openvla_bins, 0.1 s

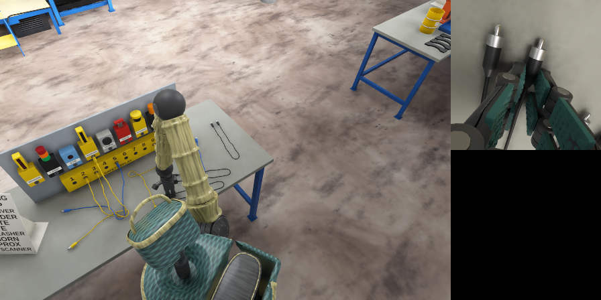R -302 238 1648, -1 65 76, -32 -73 61, 13. Base. Camera 1433, 1 -65 -76

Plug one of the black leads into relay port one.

129 122 120 128 129 129 0 128 128 128
